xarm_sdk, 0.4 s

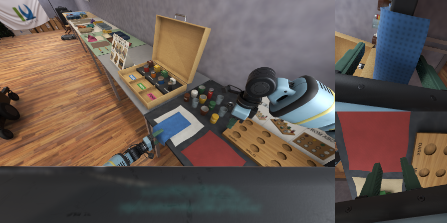R 379 -280 1035, 0 0 -100, 79 -62 0, 33. L 462 40 784, 63 -78 0, 0 0 -100, 88. Base. Head 0 49. Camera 91 0 1438, 66 0 -75, 0 -100 0
right.set_servo_cartesian([379.4, -280.2, 1035.1, 179.9, 0.3, 51.9])
right.set_gripper_position(255)
left.set_servo_cartesian([462.0, 40.4, 784.1, -89.9, -0.1, -141.2])
left.set_gripper_position(678)
base.move(0.0, 0.0, 0.0)
head.move(0.1, 48.7)

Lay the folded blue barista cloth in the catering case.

right.set_servo_cartesian([379.4, -280.2, 1035.1, 179.9, 0.3, 52.0])
left.set_servo_cartesian([461.2, 39.5, 790.5, -90.0, -0.1, -141.2])
base.move(0.0, 0.2, 0.0)
